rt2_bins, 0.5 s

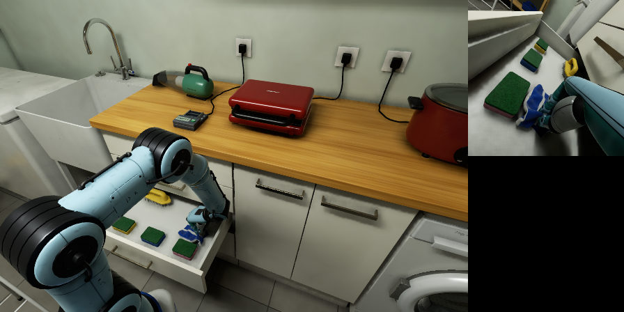R 615 -285 42, 4 -5 -100, 79 61 0, 0, tips 17 45 149, 25 61 150, 4 60 149, -15 57 145, -32 60 130. Camera -63 -197 1000, 73 -29 -62, -38 -92 -2

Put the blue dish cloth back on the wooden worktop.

0 134 149 183 114 116 126 255 128 128 128 128 128 128 128 128 128 128 128 128 128 128 128
